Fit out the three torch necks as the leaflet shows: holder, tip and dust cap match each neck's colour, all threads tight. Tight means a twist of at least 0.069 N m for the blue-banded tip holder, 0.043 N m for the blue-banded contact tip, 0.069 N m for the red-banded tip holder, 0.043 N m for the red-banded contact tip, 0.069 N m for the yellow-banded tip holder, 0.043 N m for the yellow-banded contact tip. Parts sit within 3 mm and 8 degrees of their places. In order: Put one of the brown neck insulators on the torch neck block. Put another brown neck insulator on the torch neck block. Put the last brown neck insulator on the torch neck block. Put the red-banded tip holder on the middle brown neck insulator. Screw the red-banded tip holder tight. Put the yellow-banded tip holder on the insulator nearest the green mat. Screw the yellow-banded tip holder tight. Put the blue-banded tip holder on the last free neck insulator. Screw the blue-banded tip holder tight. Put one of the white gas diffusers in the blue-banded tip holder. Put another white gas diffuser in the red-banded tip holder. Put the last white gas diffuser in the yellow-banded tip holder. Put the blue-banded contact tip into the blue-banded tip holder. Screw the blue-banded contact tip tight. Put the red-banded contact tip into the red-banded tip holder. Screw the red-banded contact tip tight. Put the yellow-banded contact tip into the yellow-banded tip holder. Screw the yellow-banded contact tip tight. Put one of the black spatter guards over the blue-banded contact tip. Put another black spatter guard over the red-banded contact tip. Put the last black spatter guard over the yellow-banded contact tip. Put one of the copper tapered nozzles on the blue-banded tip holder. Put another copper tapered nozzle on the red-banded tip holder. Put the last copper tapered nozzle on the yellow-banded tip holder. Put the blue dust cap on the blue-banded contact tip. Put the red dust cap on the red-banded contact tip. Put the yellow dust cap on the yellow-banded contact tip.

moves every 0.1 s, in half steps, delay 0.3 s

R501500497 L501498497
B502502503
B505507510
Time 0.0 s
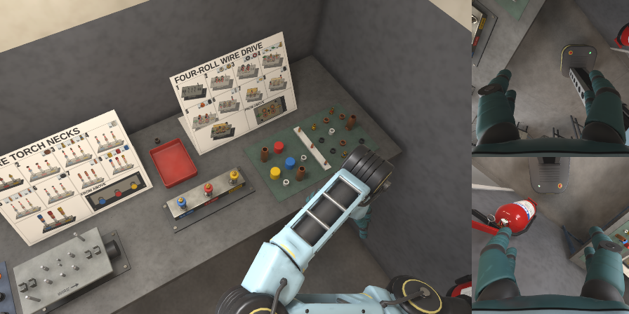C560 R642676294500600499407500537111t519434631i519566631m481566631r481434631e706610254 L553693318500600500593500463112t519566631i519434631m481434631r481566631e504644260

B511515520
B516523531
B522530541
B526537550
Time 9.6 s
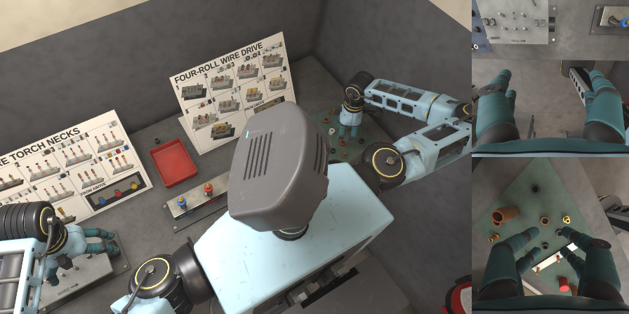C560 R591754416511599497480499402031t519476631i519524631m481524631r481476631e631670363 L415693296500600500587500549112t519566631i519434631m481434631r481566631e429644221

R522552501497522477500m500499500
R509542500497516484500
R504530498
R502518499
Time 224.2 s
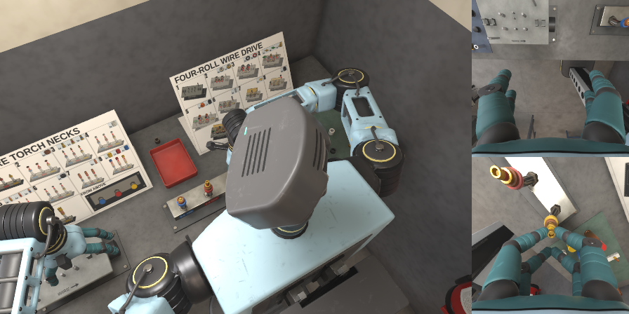C560 R499735371499600500525500597005t518491630i519512631m481507630r481496631e571681399 L415693296501600500587499549112t519566631i519434631m481434631r481566631e429642221

R497500493500552500500
R497500493500552500500
R497502493500552500500
R495502493500552500500
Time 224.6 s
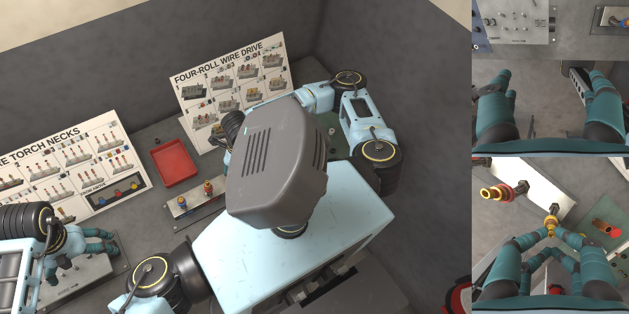C560 R499735370500600500555500584005t518491630i519512631m481507630r481496631e570683399 L415693296501600500587499549112t519566631i519434631m481434631r481566631e429642221

R495500493500552500500
R495500493500552500500
R495500493500552500500
R496502495500544500500
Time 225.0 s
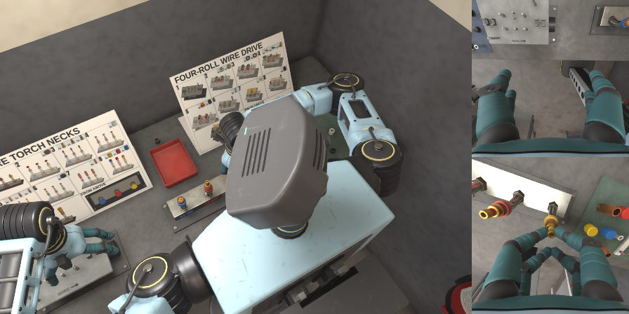C560 R498735369500600500577500564005t518491630i519512631m481507630r481496631e568684398 L415693296501600500587499549112t519566631i519434631m481434631r481566631e429642221

hold
hold
R502500499501504502500
Rt501508497i499483492
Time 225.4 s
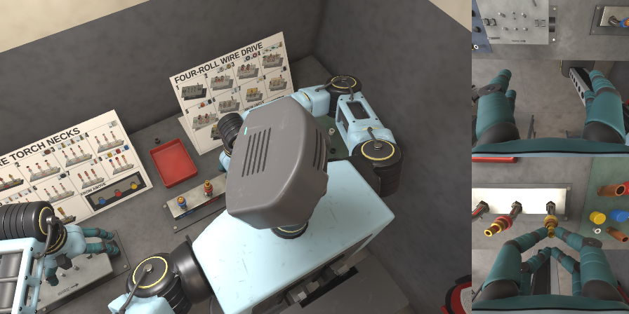C560 R497736369500600500590500544005t518491630i519512631m481507630r481496631e567686398 L415693296501600500587499549112t519566631i519434631m481434631r481566631e429642221

hold
hold
R502502499500502500500i499484493
R499502498500516500500
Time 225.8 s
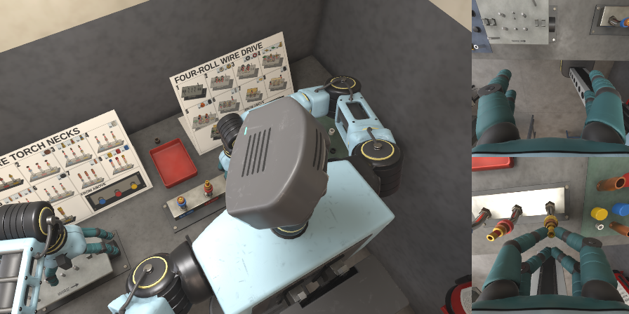C560 R497735368500600500591500541005t519491630i519512631m481507630r481496631e567686398 L415693296501600500587499549112t519566631i519434631m481434631r481566631e429642221

R497500497500532500500
R495500498500544500500
R493502499500550500500
R493502499500552500500
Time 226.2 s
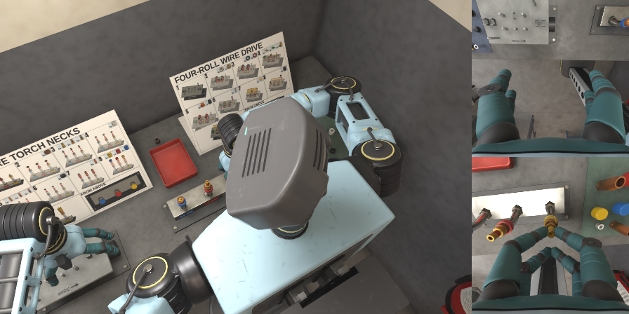C560 R496736368500600501593500537005t519491630i519512631m481507630r481496631e567686398 L415693296501600500587499549112t519566631i519434631m481434631r481566631e429642221

R493500499500552500500
R494500501500552500500
R494500501498552501500
R494502501500554500500
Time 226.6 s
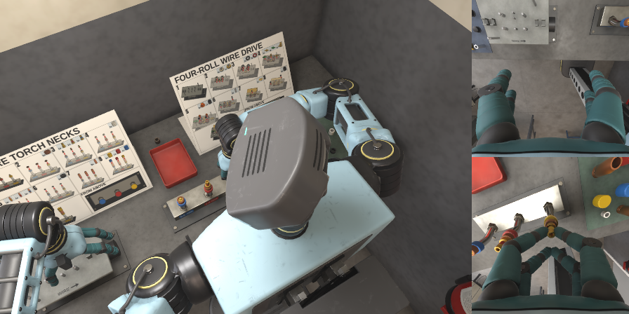C560 R495736368500600501599500511005t519491630i519512631m481507630r481496631e565688397 L415693296501600500587499549112t519566631i519434631m481434631r481566631e429642221

R495502502500554500500
R495502502500552500500
R495500502500552500500
R495500504501552502500
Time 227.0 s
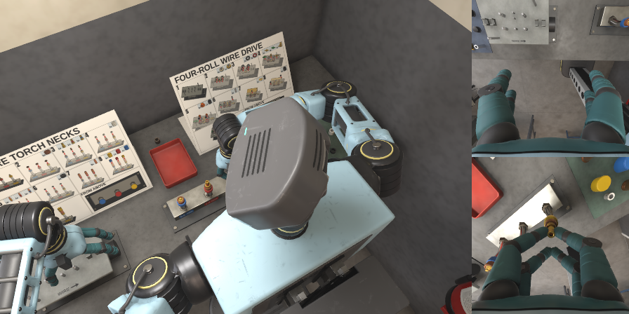C560 R494736368500600500598500481005t519491630i519512631m481507630r481496631e564689396 L415693296501600500587499549112t519566631i519434631m481434631r481566631e429642221

R495502504501552502500
R495502504501552502500
R496500506500552500500
R496500506500552500500
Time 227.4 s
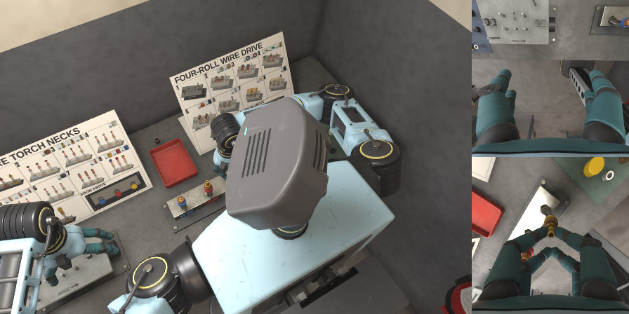C560 R493736369500600501589500454005t519491630i519512631m481507630r481496631e564691396 L415693296501600500587499549112t519566631i519434631m481434631r481566631e429642221

R496502506500552500500
R497502508500552500500
R499502507500552500500
R499500507500552500500
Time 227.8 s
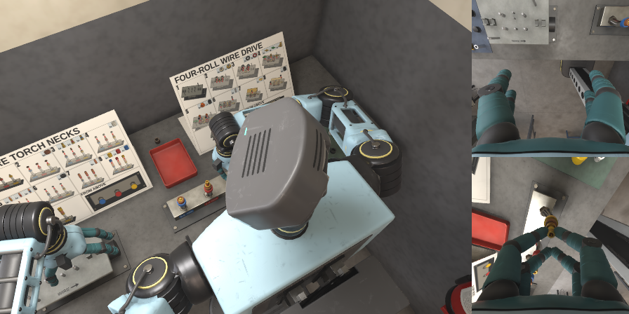C560 R492736370500600501569500427005t519491630i519512631m481507630r481496631e563692395 L415693296501600500587499549112t519566631i519434631m481434631r481566631e429642221

R499500507500552500500
R501500508501552502500
R501502508501552502500
R501502508501552502500
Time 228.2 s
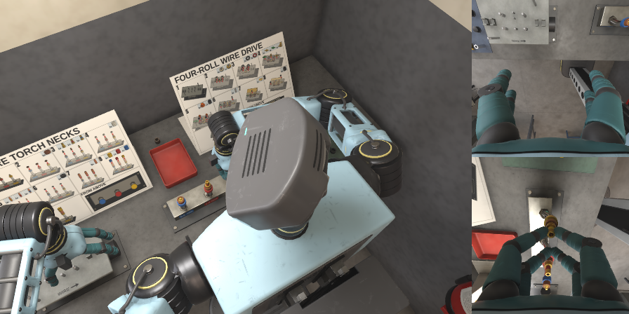C560 R491736371501600500548500412005t519491630i519512631m481507630r481496631e562694394 L415693296501600500587499549112t519566631i519434631m481434631r481566631e429642221

R501502508500552500500
R503500507500552500500
R504500509500552500500
R504502509500552500500
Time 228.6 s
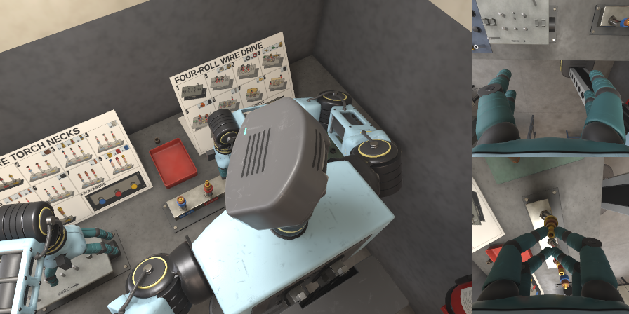C560 R491736372500600501521500402005t519491630i519512631m481507630r481496631e563695393 L415693296501600500587499549112t519566631i519434631m481434631r481566631e429642221

R504502509500552500500
R506502508500552500500
R506500508501552502500
R508500508501552502500
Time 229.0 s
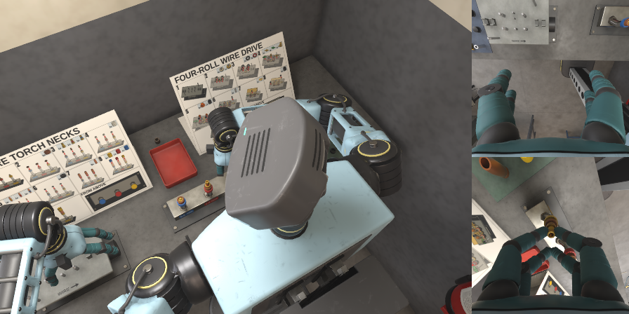C560 R491736374501600500492500400005t519491630i519512631m481507630r481496631e563697392 L415693296501600500587499549112t519566631i519434631m481434631r481566631e429642221

R508502508500552500500
R508502508500552500500
R508502508500552500500
R509500505500552500500
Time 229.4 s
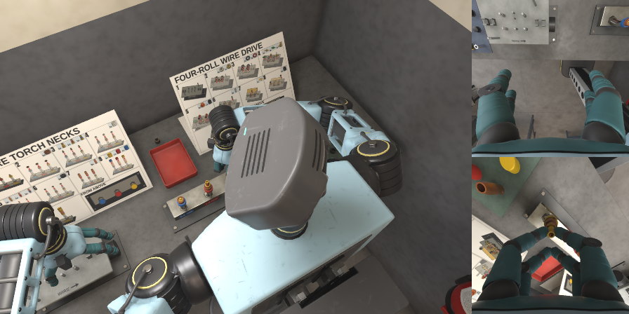C560 R491736375500600500463500407005t519491630i519512631m481507630r481496631e564698392 L415693296501600500587499549112t519566631i519434631m481434631r481566631e429642221

R509500505500550500500
R508500503500536500500
hold
hold
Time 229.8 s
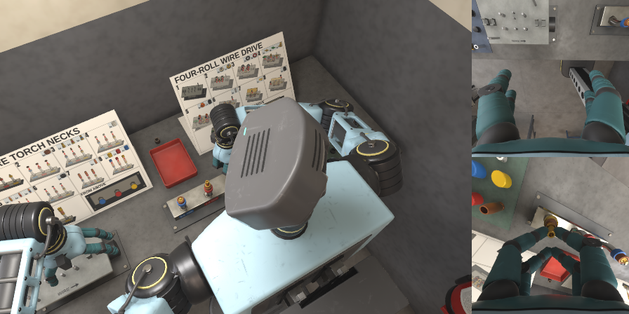C560 R492736376501600500438500422005t519491630i519512631m481507630r481496631e564700391 L415693296501600500587499549112t519566631i519434631m481434631r481566631e429642221

Rt499509497i501484493
Ri501484493
Ri501484493
Rt500504498i501492497m500492497r500508496
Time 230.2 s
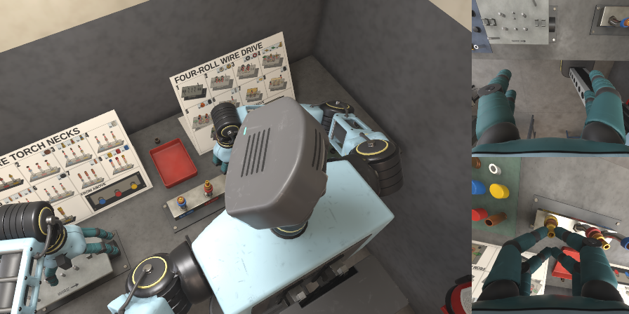C560 R492736376501600499429500430006t518490631i519513631m481508631r481496631e565701390 L415693296501600500587499549112t519566631i519434631m481434631r481566631e429642221

Rt501500500i500499500m500501500r500501500
Rt501498500i500502500m500502500r500498500
Rt500496500i500504500m500504500r500496500
Rt500489500i500510500m500511500r500485500
Rt500488500i500512500m500511500r500485500
Rt500493500i500507500m500510500
Ri500501500
Rr500497500
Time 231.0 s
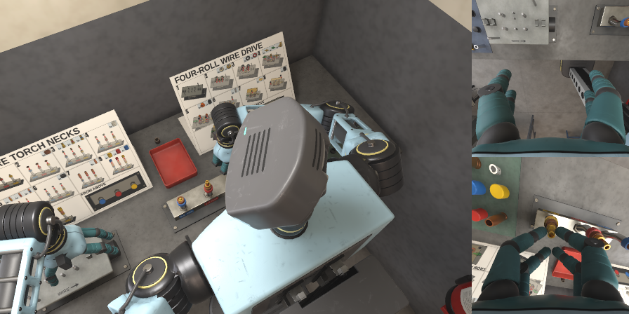C560 R493736376501600499429500430019t519483631i519519631m481514631r481488631e565701390 L415693296501600500587499549112t519566631i519434631m481434631r481566631e429642221

hold
hold
hold
R501500497500484500500e500480511
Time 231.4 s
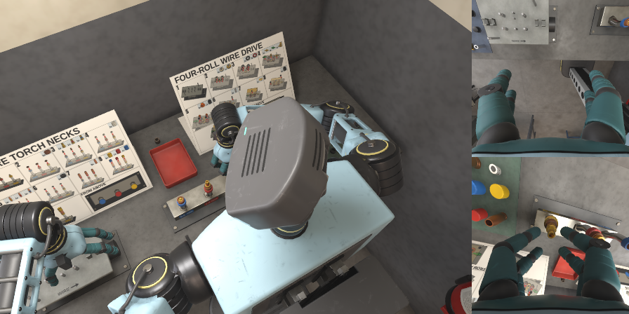C560 R492736376501600500429500430027t519479631i519522631m481522631r481479631e565701390 L415693296501600500587499549112t519566631i519434631m481434631r481566631e429642221

R498502495501462502500e500458524
R496502491500434500500e496448530
R495502489500410500500e493456525
R495500485500396500500
R496500482500390500500
R498500481498388501500
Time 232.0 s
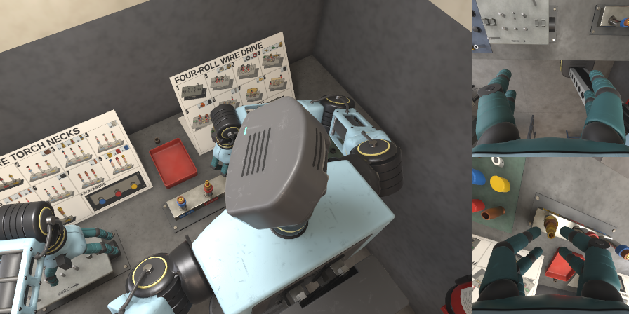C560 R492736376501600500446501416027t519479631i519522631m481522631r481479631e564694394 L415693296501600500587499549112t519566631i519434631m481434631r481566631e429642221

R503502481500386500500
R505502482500386500500
R508502483500386500500
R511500484498386501500
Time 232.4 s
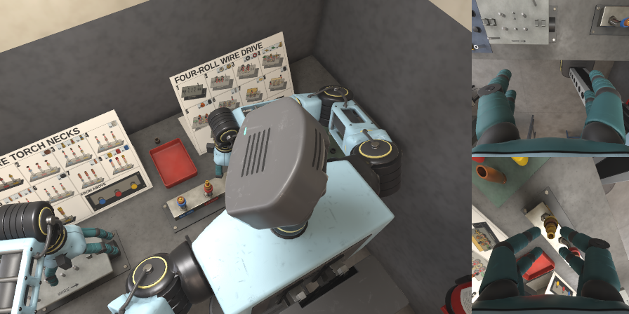C560 R491736373501600500512500401027t519479631i519522631m481522631r481479631e563691396 L415693296501600500587499549112t519566631i519434631m481434631r481566631e429643221

R513500485498386501500
R514502487500386500500
R517502488500386500500
R517502490500388500500
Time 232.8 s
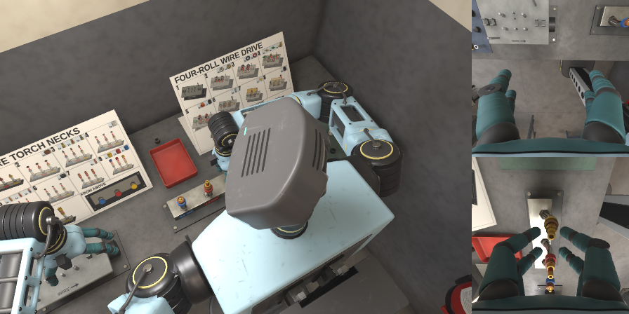C560 R491737370500600501563500422027t519479631i519522631m481522631r481479631e563688397 L415693296501600500587499549112t519566631i519434631m481434631r481566631e429643221

R519500494500388500500
R520502496500386500500
R520504500500386500500
R521504502500386500500
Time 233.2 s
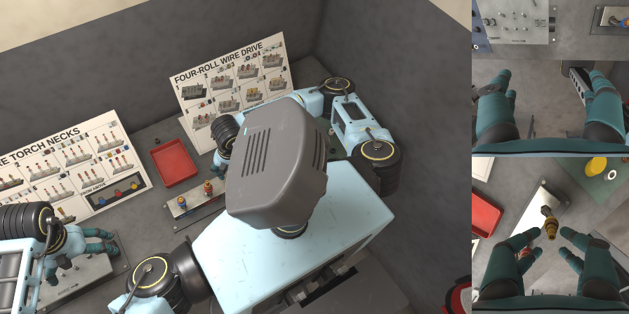C560 R493737369500600501597500475027t519479631i519522631m481522631r481479631e564685398 L415693296501600500587499549112t519566631i519434631m481434631r481566631e429643221

R519502505498386501500
R518500507498386501500
R517502510500386500500
R516502511500386500500
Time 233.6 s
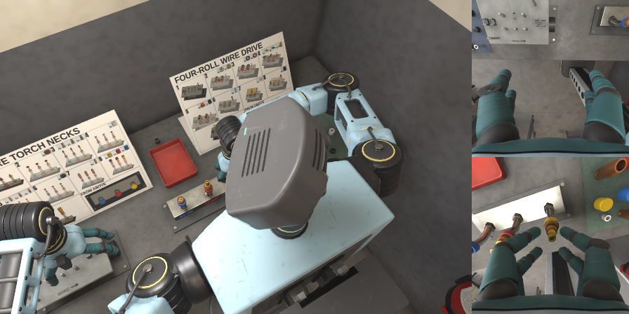C560 R496738369500600501593500537027t519479631i519522631m481522631r481479631e567682399 L415693296501600500587499549112t519566631i519434631m481434631r481566631e429643221

R514502511500388500500
R511502515500388500500
R509502516500386500500
R505502517500386500500
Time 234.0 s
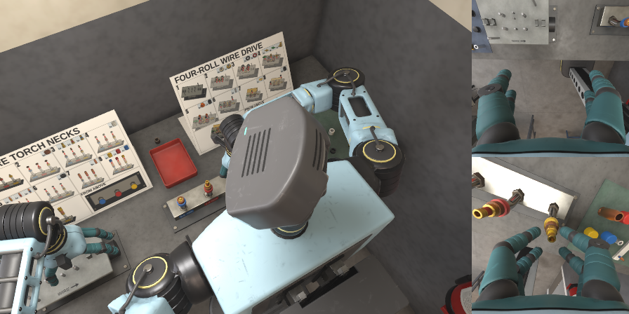C560 R498738370500600500553500585027t519479631i519522631m481522631r481479631e569679400 L415693296501600500587499549112t519566631i519434631m481434631r481566631e429643221

R505502517500386500500
R501502517500386500500
R498502516500386500500
R495504513500386500500
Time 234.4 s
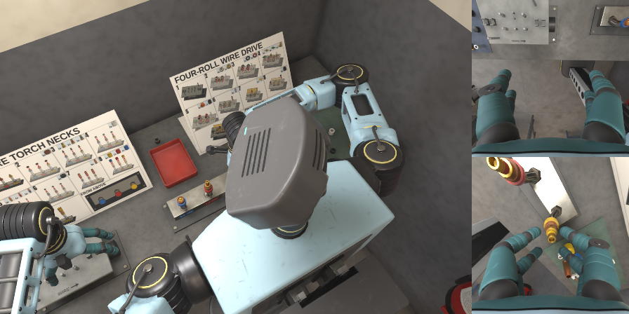C560 R500739373500600500484500599027t519479631i519522631m481522631r481479631e571677400 L415693296501600500587499549112t519566631i519434631m481434631r481566631e429643221

R492502512500386500500
R488502512500386500500
R487502510500390500500
R488502507500404500500
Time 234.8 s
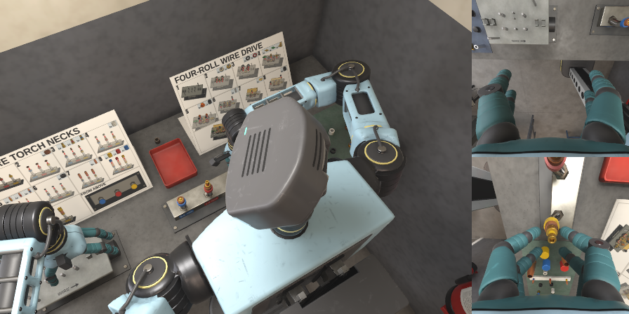C560 R499739375500600499435501576027t519479631i519522631m481522631r481479631e570675401 L415693296501600500587499549112t519566631i519434631m481434631r481566631e429643221

R492500506500424500500
R497500503500452500500
hold
R502500499
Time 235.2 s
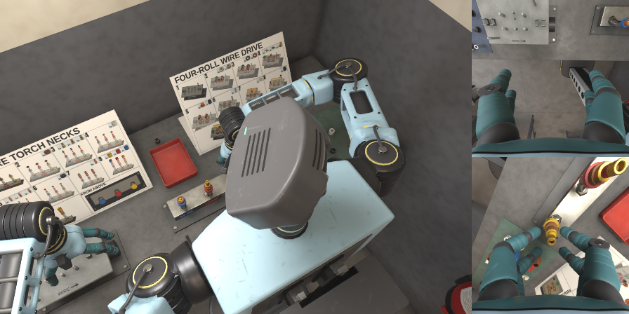C560 R497740377501600500402501522027t519479631i519522631m481522631r481479631e568673401 L415693296501600500587499549112t519566631i519434631m481434631r481566631e429643221

hold
hold
hold
R503498501
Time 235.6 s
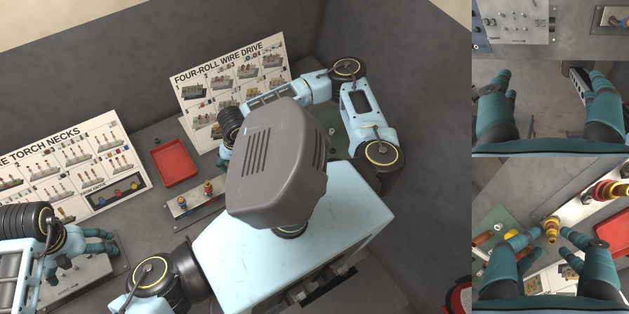C560 R496740377501600500401501511027t519479631i519522631m481522631r481479631e568673401 L415693296501600500587499549112t519566631i519434631m481434631r481566631e429643221

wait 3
Rt500504500i500495500m500495500r500506500
hold
Rt500504500i500495500
Rt500504500i500495500m500495500r500506500
Rt500504500i500495500m500495500r500506500
Rt500504500i500499500m500495500r500506500
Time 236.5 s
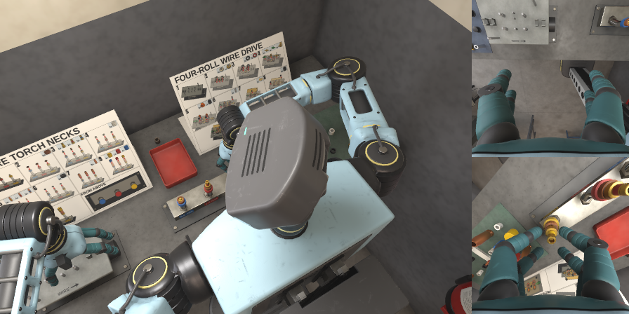C560 R496740377501600500401501512020t519482631i519518631m481518631r481483631e568673401 L415693296501600500587499549112t519566631i519434631m481434631r481566631e429643221

Rt500504500i500501500m500495500r500506500
Rt500499500m500495500r500506499
Rt500499500m500495500r500506500
Rm500495500
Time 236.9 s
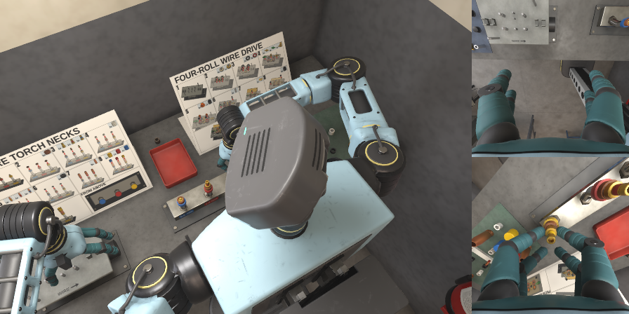C560 R496740377501600500401501512014t519486631i519517632m481513631r481489631e568673401 L415693296501600500587499549112t519566631i519434631m481434631r481566631e429643221

Rm500495500
Rt500504499i500493498m500495498r500506498
Rt500512495i500480492m500483491r500518490
Rt500519491i500470485m500473483r500528482
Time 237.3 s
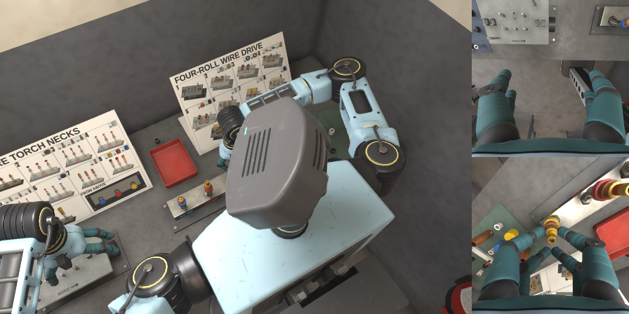C560 R496740377501600500401501512016t519485631i519518632m481508632r481494632e568673401 L415693296501600500587499549112t519566631i519434631m481434631r481566631e429643221

Rt500520490i500468482m500471480r500530479
hold
hold
R504498500500512500500m500472481
R510500498500536500500
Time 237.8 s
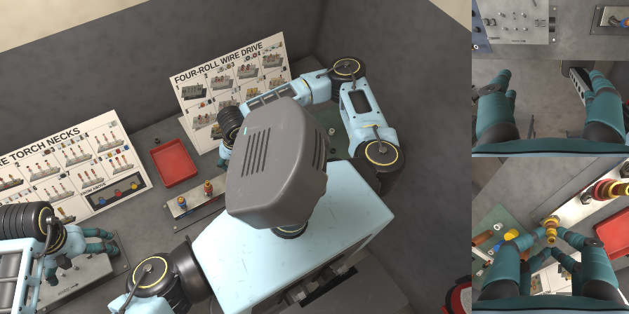C560 R496740377501600500401501512010t519488630i519515631m481506630r481496631e568673401 L415693296501600500587499549112t519566631i519434631m481434631r481566631e429643221

R514500496501560502500
R515498494501574502500e511500500
R515498494500580500500
R514498492500580500500
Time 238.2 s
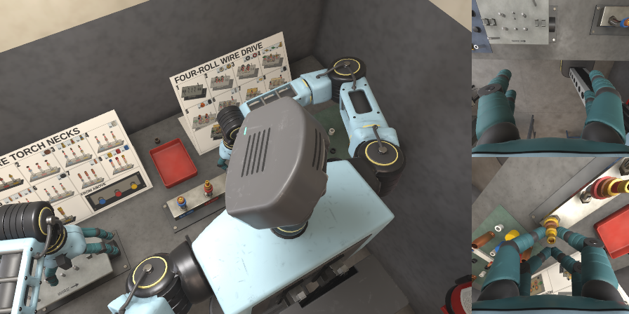C560 R497740377501600500402501522010t519488630i519515631m481506630r481496631e569674401 L415693296501600500587499549112t519566631i519434631m481434631r481566631e429642221

R513498490500580500500
R512498488500580500500
R510498489500580500500
R510498487500580500500
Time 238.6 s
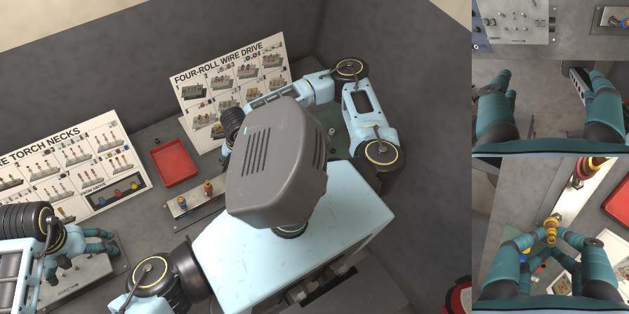C560 R499740376500600500424500565010t519488630i519515631m481506630r481496631e570674401 L415693296501600500587499549112t519566631i519434631m481434631r481566631e429642221

R508498488500580500500
R505498487500580500500
R505498487501582502500
R502498486501582502500
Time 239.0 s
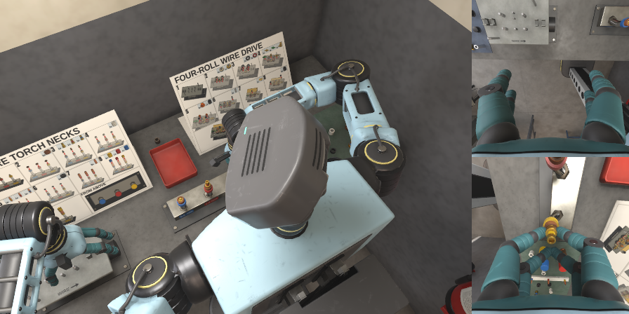C560 R500740375500600500455500589010t519488630i519515631m481506630r481496631e571676400 L415693296501600500587499549112t519566631i519434631m481434631r481566631e429642221

R501498487501582502500
R499498487498580501500
R499498487498580501500
R497498488500580500500
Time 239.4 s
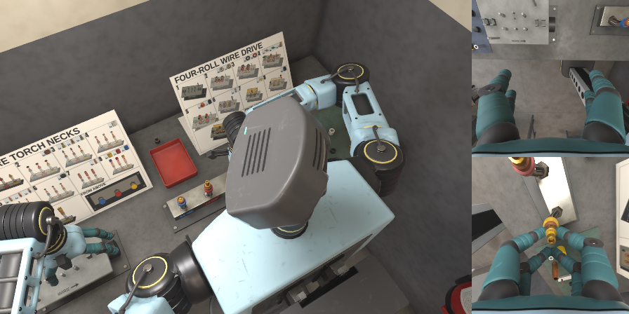C560 R500740372500600500505500600010t519488630i519514631m481506630r481496631e571678400 L415693296501600500587499549112t519566631i519434631m481434631r481566631e429642221

R497498488500580500500
R495498489500580500500
R493498490501582502500
R492498491501582502500
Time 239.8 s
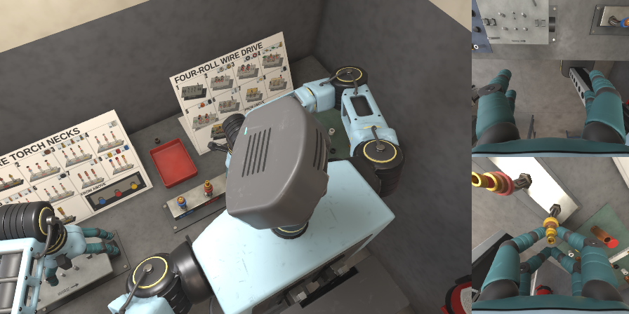C560 R499740370500600500547500588010t519488630i519514631m481506630r481496631e570680399 L415693296501600500587499549112t519566631i519434631m481434631r481566631e429642221

R490498493501582502500
R490498493500580500500
R489498496500580500500
R489498496500580500500
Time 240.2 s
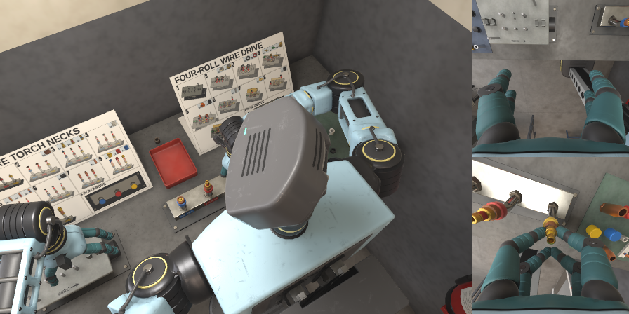C560 R498740369500600500578500563010t519488630i519514631m481506630r481496631e568683399 L415693296501600500587499549112t519566631i519434631m481434631r481566631e429642221

R488498499500580500500
R489498500501580502500e488508497
R487500501503580501500
R488500503503580501500
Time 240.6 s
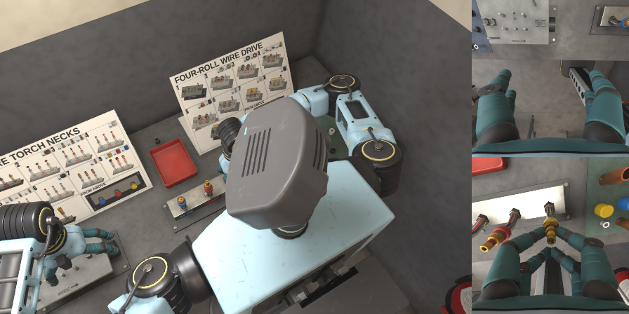C560 R496740368500600500597500523010t519488630i519514631m481506630r481496631e566685398 L415693296501600500587499549112t519566631i519434631m481434631r481566631e429642221

R489498505500580500500
R490498507500580500500
R492498506500580500500
R492498508500580500500
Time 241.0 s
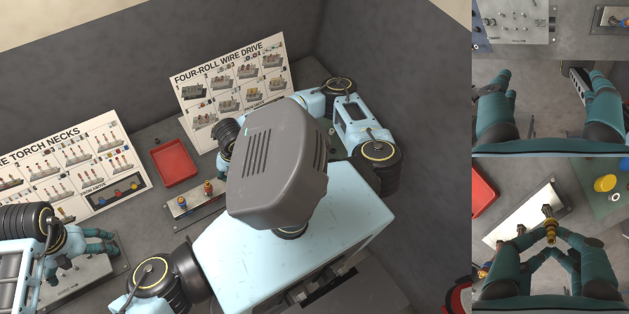C560 R494740368500600501598500478010t519488630i519515631m481506630r481496631e564687397 L415693296500600500587499549112t519566631i519434631m481434631r481566631e429643221

R493498510501580502500
R494498511501580502500
R494500511502582499500
R497498512500582500500
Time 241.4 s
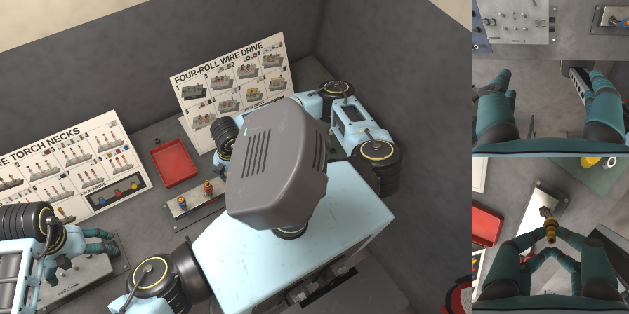C560 R492740370500600500575500434010t519488630i519515631m481506630r481496631e563689396 L415693296501600500587499549112t519566631i519434631m481434631r481566631e429643221

R498498514500580500500
R499498513500580500500
R502500514502580499500
R502498514502580499500
